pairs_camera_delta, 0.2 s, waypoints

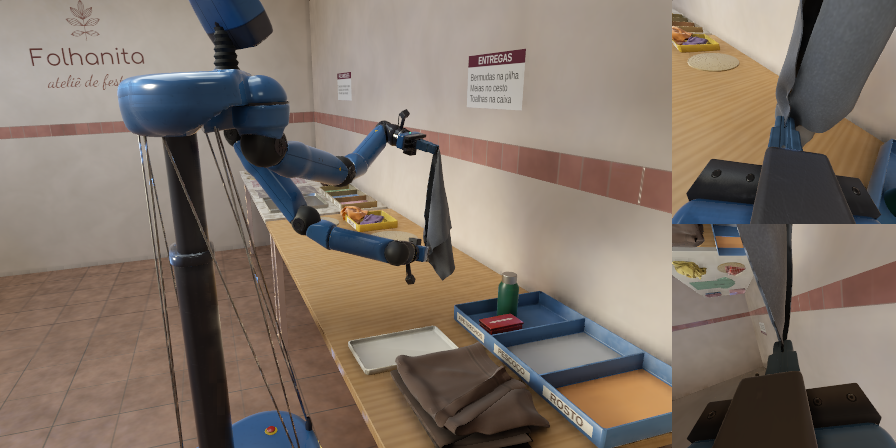R 320 -246 1560, 66 38 -65, 74 -22 63, 2. L 303 94 1627, 53 3 85, 84 13 -53, 2. Base. Camera 720, -4 -96 -28

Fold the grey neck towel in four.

R: position x=+0 y=+0 z=+0 grip=-2 | L: position x=-2 y=+0 z=+3 rotation rx=+0.1 ry=+2.9 rz=+0.8 grip=-2 | base forward=+0 left=+0 turn_left=+0.0
